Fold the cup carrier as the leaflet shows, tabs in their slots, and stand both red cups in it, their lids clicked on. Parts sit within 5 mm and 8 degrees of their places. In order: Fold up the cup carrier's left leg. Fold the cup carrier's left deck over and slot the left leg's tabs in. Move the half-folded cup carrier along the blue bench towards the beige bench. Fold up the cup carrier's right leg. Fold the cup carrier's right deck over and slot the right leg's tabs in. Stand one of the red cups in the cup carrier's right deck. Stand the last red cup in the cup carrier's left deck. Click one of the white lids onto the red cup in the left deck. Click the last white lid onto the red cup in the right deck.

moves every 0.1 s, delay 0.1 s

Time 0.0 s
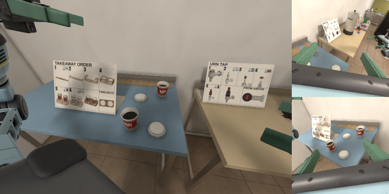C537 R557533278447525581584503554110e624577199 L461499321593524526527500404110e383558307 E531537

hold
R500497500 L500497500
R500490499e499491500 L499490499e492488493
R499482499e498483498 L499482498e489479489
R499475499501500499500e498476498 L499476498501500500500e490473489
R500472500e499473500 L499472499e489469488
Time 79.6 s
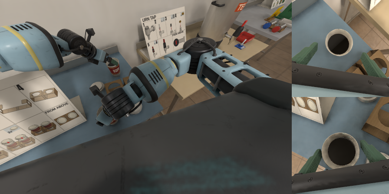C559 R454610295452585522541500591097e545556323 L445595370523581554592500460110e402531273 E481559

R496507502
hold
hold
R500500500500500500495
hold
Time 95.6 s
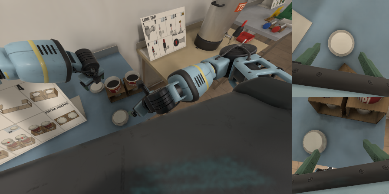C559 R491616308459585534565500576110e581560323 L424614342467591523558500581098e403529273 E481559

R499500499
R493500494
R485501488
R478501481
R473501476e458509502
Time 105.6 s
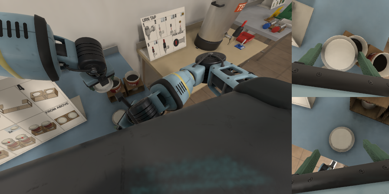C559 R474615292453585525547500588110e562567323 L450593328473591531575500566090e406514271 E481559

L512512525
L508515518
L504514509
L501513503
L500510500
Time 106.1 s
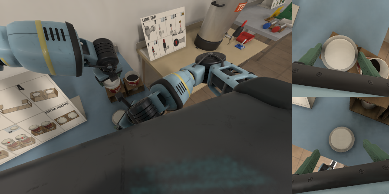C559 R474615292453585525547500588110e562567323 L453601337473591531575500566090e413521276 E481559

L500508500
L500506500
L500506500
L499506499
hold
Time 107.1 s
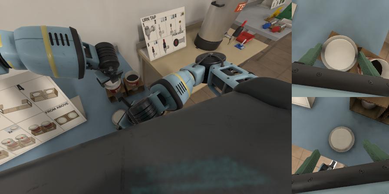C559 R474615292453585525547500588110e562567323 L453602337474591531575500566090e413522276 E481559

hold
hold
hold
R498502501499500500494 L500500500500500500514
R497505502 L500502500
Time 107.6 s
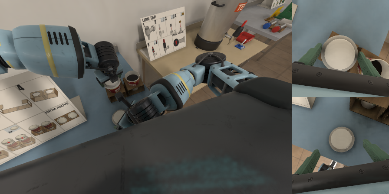C559 R473615292453585525547500588110e562567323 L453602337473591531575500566099e413522276 E481559

R496507503
R495509504 L500500499
R494509504 L502493497e503491499
R495509504 L504485495e502486497
R495509504 L506477492
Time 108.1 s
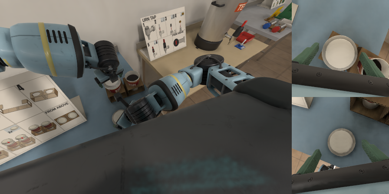C559 R471619294453585524547500588104e562570322 L454599336473591531575500566104e413518276 E481559

R495508503 L505470491
R495507503 L496463490501503501500
R496507502 L486459490502505502500
R496508502 L476456489503507502500
R496508502 L470454490504508502500
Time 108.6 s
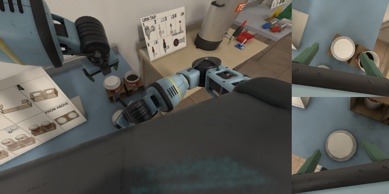C559 R468624296453585524547501588104e561572321 L450578330474590536580500560104e405507267 E481559

R496507502 L467454491504508503500e471477465
R496507502 L468454491503509503500
R496507502 L468454491503509503500
R496507502 L469456491504508503500
R496506501 L474463492503506502500
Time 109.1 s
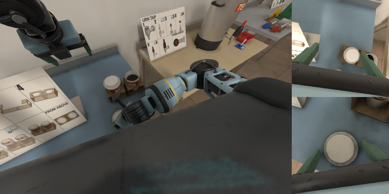C559 R466628297453585525547500588104e559574320 L432552325476585547589500546104e389498247 E481559

R497504501 L481473494502505501500
R499503501 L490486498
Re498497501 L497495500
hold
hold
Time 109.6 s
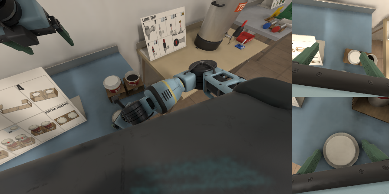C559 R465629297453585525547500588104e558574320 L427545323478584549591500541104e385497241 E481559

L500501500
hold
hold
L500501500
hold
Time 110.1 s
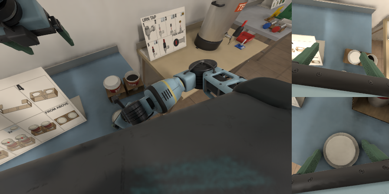C559 R465629297453585524547501588104e559574320 L427545323478584549591500542104e386497241 E481559

L500501500
hold
hold
R500500500501499500492
hold
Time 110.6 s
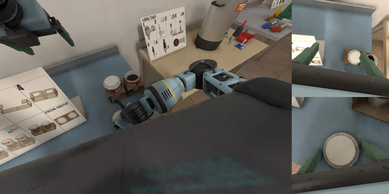C559 R466629297453585525546500589099e559574320 L427545323478584549591500542104e386497241 E481559

R500500500500500500492
R500500500500500500492
R500500500500500500492
hold
R500495500500500500492
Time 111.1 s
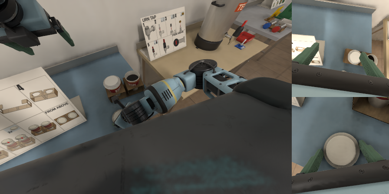C559 R466629297453585525546500589091e559574320 L427545323478584549591500542104e386497241 E481559

R500487500
R500477501
R500469501
R500464500e496478507
R500463500e495476507
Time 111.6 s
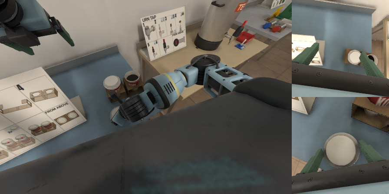C559 R465615297453585525546500589091e558566323 L427545323478584549591500542104e385497241 E481559

R500463501
R501464502
R504465509500501499500
R508467518
R513473529
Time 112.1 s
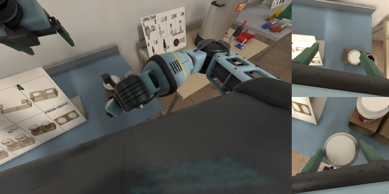C559 R467595301453585525547500588091e560554326 L427545323478584549591500542104e386497241 E481559

R519482542500501500500
R522490550e542488499
R523494552501501500500
R523496552
R523497552500502499500 L500500500
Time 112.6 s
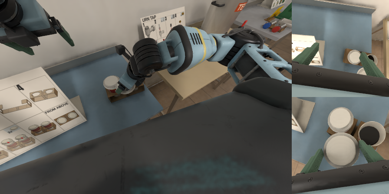C559 R479589327453585526548500588091e581549325 L427545323478584549591500542104e385497241 E481559

R523497553
R523498552
R524501552501501500500
R524505552501502500500
R521508546e509500497
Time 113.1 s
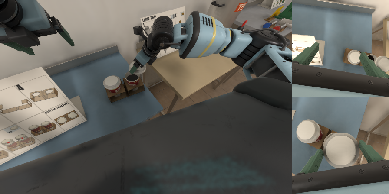C559 R493588356454585526550500587091e592549322 L427545323478584549591500542104e386497241 E481559

R516509536 Le502497499
R510507523
R504503509500501500500
hold
hold
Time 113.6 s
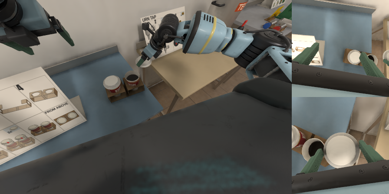C559 R498591367454585527551500586091e593549321 L427545323478584549591500542104e386496241 E481559

hold
hold
R494502493
R487503486
R481504479
R478504474
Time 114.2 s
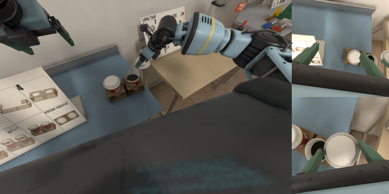C559 R494592363454585527551500586091e591550322 L427545323478584549591500542104e386496241 E481559

R476505472
R476506474
R481510479
R487514485e490503502
R494514492e496504500
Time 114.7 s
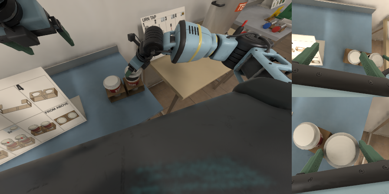C559 R482596349455585527551500586091e583552324 L427545323478584549591500542104e386496241 E481559

R498511498
R500509500
R501508500
R500507500
R500505500
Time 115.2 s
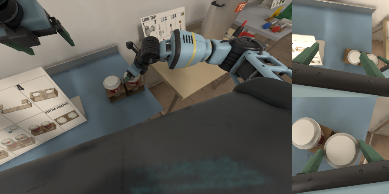C559 R481602348455585528551500586091e582555324 L427545323478584549591500542104e386496241 E481559

R500505500
hold
hold
R499502500
R499500500
